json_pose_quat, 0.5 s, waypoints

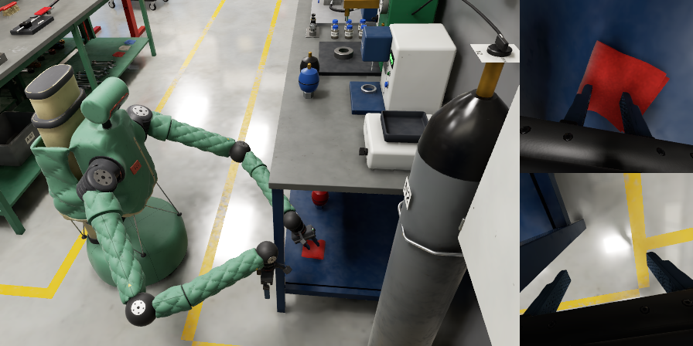R 792 -398 361, 0 0 -100, 0 -100 0, 110. L 971 -71 231, 50 4 -87, -86 -6 -50, 41. Camera 953 -1377 1813, -13 75 -65, 99 13 -5
{"right": {"position": [0.792, -0.398, 0.361], "rotation": [0.000, -1.000, 0.000, 0.001], "gripper": 0.110}, "left": {"position": [0.971, -0.071, 0.231], "rotation": [0.191, -0.708, 0.657, -0.176], "gripper": 0.041}}

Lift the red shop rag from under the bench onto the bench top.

{"right": {"position": [0.792, -0.398, 0.360], "rotation": [0.000, -1.000, 0.000, 0.000]}, "left": {"position": [0.972, -0.067, 0.243], "rotation": [0.135, -0.707, 0.672, -0.171], "gripper": 0.048}}
